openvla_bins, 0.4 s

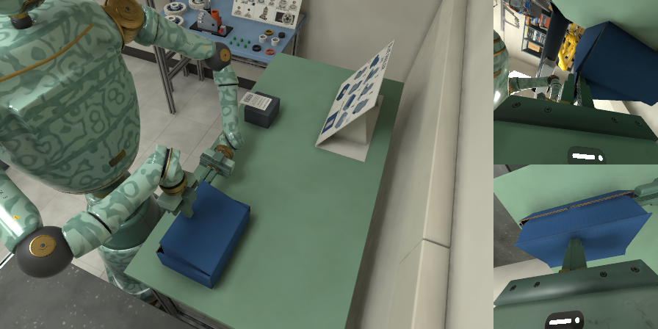R -165 135 910, 13 66 74, 44 -71 56, 0. L -142 63 1039, -43 71 -56, 88 46 -10, 8. Base. Camera 1726, -1 -62 -78

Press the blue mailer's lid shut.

125 130 136 128 128 128 1 138 77 147 120 92 125 20 128 128 128
